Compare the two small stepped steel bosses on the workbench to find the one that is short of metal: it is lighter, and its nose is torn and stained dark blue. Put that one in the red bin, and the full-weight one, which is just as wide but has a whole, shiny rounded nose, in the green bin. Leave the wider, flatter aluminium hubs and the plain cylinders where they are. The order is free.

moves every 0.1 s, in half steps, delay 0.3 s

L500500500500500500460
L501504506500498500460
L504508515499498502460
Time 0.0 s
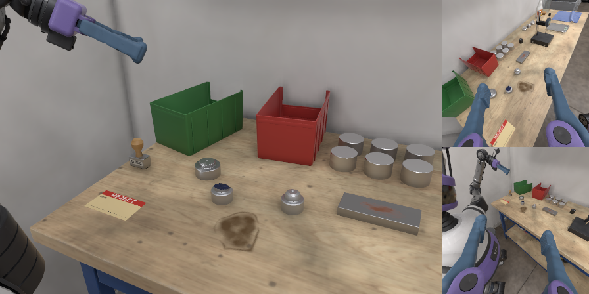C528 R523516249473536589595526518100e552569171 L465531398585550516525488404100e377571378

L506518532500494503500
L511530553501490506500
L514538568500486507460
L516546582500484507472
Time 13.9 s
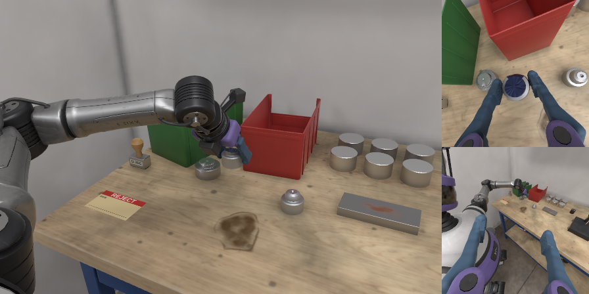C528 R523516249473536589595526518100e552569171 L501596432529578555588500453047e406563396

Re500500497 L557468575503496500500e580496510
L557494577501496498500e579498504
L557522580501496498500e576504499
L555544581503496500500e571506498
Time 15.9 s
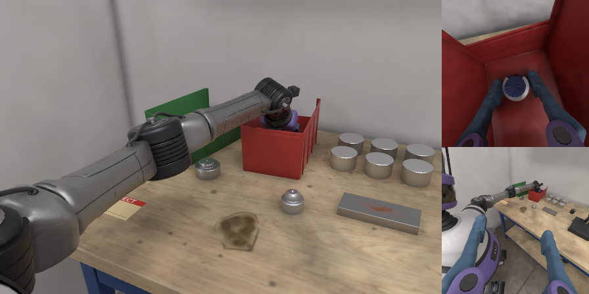C528 R523516249473536589595526518100e552569171 L536615484523578558593500463047e468572393

hold
hold
hold
L501498498
L500490497
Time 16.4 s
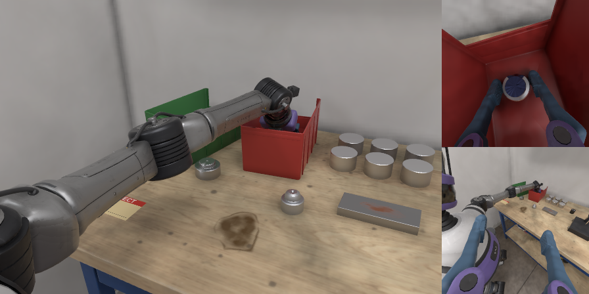C528 R523516249473536589595526518100e552569171 L536615484523578558593500463050e469572393

L498480496
L498462493
L497442490
L497420488
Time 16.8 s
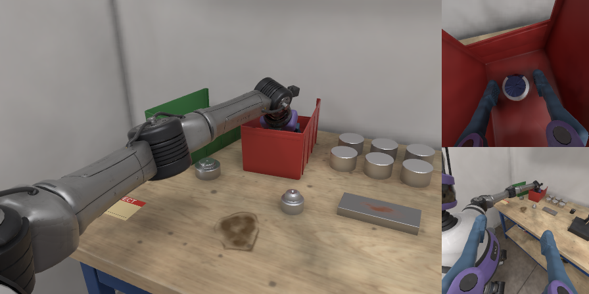C528 R523516249473536589595526518100e552569171 L536614484523578558593500463065e468572393

L496404485
L494402485503498500500
L487410490504498498500
L475434496505500496500
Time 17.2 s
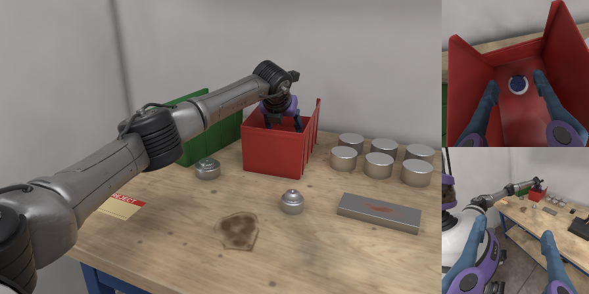C528 R523516249473536589595526518100e552569171 L535604483523578559593500463065e464568395

L459460502507500498500
L441482506508500499500
L431498506508500496500
L442504504505500496500
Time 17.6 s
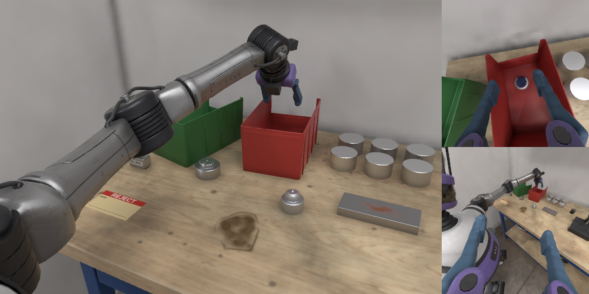C528 R523516249473536589595526518100e552569171 L532583480524576561593500464065e459562397

L462504504504502498500
L483502502
L494502501
hold
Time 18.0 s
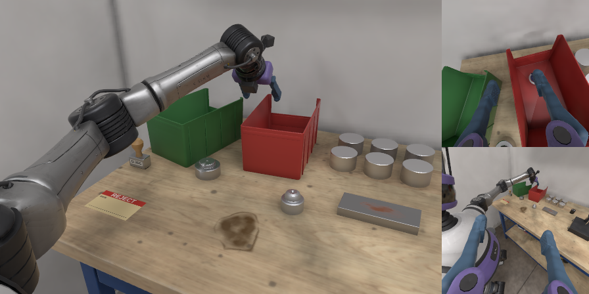C528 R523515249473536589595526518100e552569171 L519581481526571565593500464065e442564401

hold
L500510500499498502485
L500522500
L500540500500500500500
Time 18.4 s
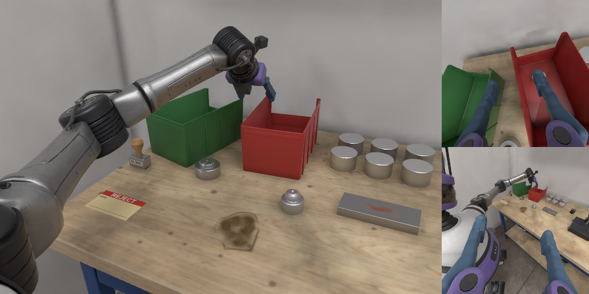C528 R523516249473536589595526518100e552569171 L516581481527570566593500463065e439565401

L500550500
L500548500
L501538498
L500526500
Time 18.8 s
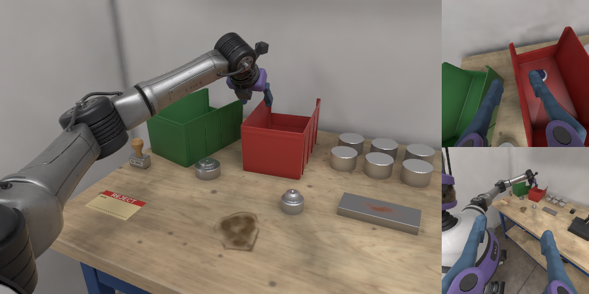C528 R523516249473536589595526518100e552569171 L516586481526571566593500464050e438566401

L500516500
L500508500
hold
hold
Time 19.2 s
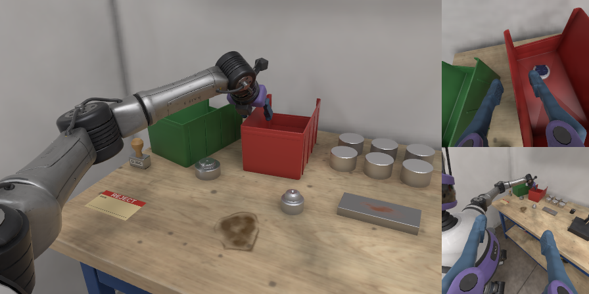C528 R523516249473536589595526518100e552569171 L517595481526571566593500463050e436568401

L500500500500500500460
L500500500500500500460
L500500500500500500460
L500500500500500500469
